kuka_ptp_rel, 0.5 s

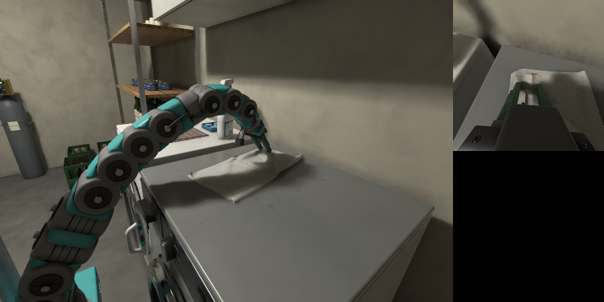R joints 7 12 -3 7 13 25 -12, 795 14 867, 63 11 -77, 17 -98 0, 34. Torso joints 214. Camera 233 -537 1155, 53 77 -37, 83 -56 2

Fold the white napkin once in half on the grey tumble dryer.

PTP_REL {A1 0.39, A2 0.21, A3 0.39, A4 -0.25, A5 -0.27, A6 0.18, A7 -0.89}
GRIP(62.6)
